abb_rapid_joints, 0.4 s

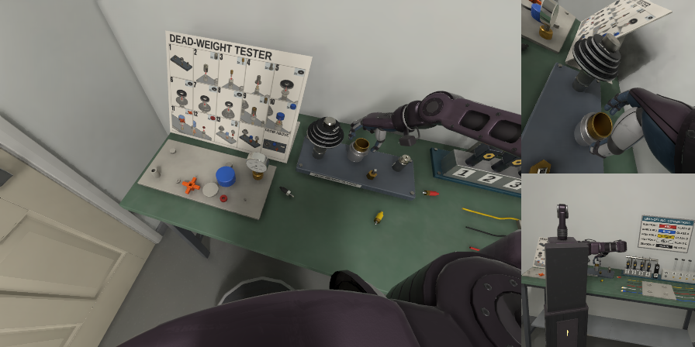R joints 80 83 -101 92 110 -36 -35, 457 -394 85, 0 1 -100, 86 51 0, 56, tips 12 5 105, 20 74 106, 6 74 105, -9 34 53, -18 34 49. Torso joints 742. Base. Head -12 58. Camera 118 -18 569, 52 -11 -85, -21 -98 0
MoveAbsJ [80.2,82.8,-100.9,91.8,110.1,-36.4,-34.8], vmax, fine, tool0;
g_MoveTo 56.2;
Set_thumb [12.4,4.8,104.6];
Set_index [20.2,73.7,105.7];
Set_middle [5.6,73.6,105.2];
Set_ring [-8.6,33.8,53.1];
Set_little [-18.5,33.9,48.6];
Set_torso [742.1];
Set_base [0.0,0.0,0.0];
Set_head [-12.3,57.8];

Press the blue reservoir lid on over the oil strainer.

MoveAbsJ [84.3,87.3,-97.3,98.5,105.9,-43.3,-29.2], vmax, fine, tool0;
g_MoveTo 73.8;
Set_thumb [12.4,-4.1,104.6];
Set_index [20.2,82.7,105.7];
Set_middle [5.6,82.6,105.3];
Set_ring [-8.6,33.7,55.8];
Set_little [-18.0,32.8,49.9];
Set_base [0.0,0.1,0.0];
